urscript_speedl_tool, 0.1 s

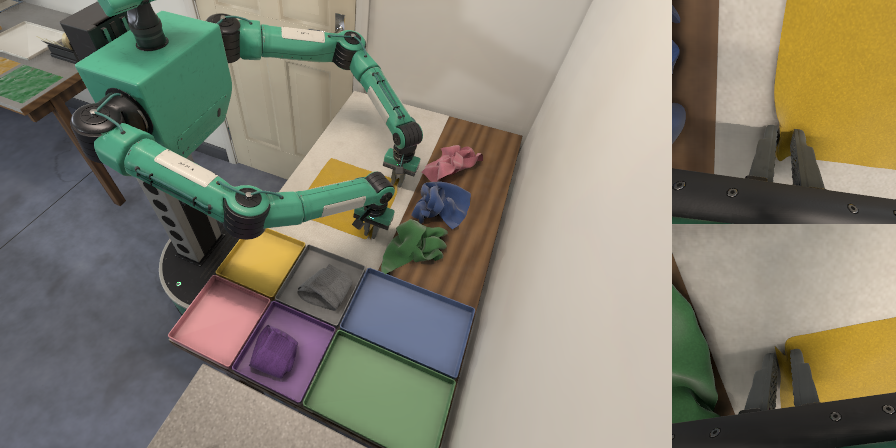R 110 1000 744, -2 100 2, -91 -3 42, 15. L 213 1000 964, -3 100 1, -91 -4 42, 15. Base. Camera 1013, 0 79 61, 100 0 0

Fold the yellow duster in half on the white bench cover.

speedl(in_tool([0.001, 0.006, -0.001, -0.04, -0.05, -0.01]), a=5) # right
rq_move(233) # right
speedl(in_tool([-0.001, 0.012, 0.000, -0.08, -0.01, 0.00]), a=5) # left
rq_move(232) # left
set_base([0.000, 0.000, 0.00])
